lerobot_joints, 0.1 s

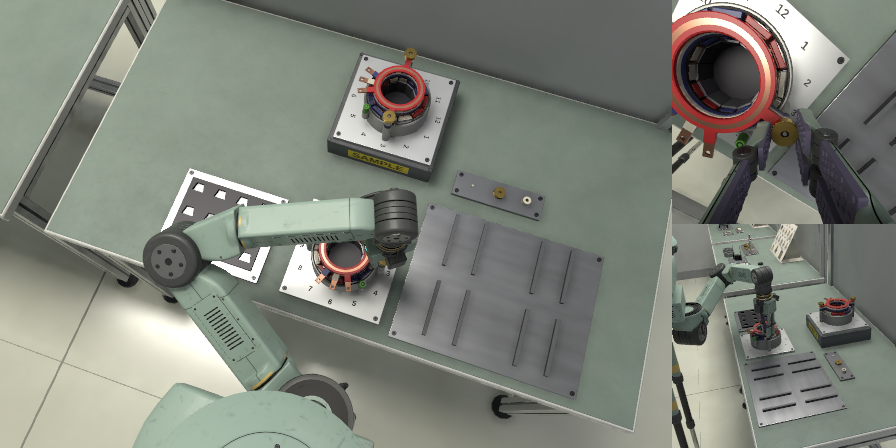R joints -65 108 61 127 58 100 -108, 546 -27 117, 0 0 -100, 61 -79 0, 24. Torso joints 585. Base. Camera 246 -37 1193, 30 11 -95, 33 -94 0
{"j1.pos": -64.8, "j2.pos": 107.7, "j3.pos": 61.3, "j4.pos": 127.2, "j5.pos": 58.1, "j6.pos": 100.4, "j7.pos": -107.9, "grip.pos": 20, "t1.pos": 585.1, "forward.pos": 0.0, "left.pos": 0.0, "turn_left.pos": 0.0}

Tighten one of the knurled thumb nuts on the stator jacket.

{"j1.pos": -63.3, "j2.pos": 105.2, "j3.pos": 60.3, "j4.pos": 127.3, "j5.pos": 59.3, "j6.pos": 102.8, "j7.pos": -79.1, "grip.pos": 12, "t1.pos": 585.4, "forward.pos": 0.1, "left.pos": -0.1, "turn_left.pos": 0.0}
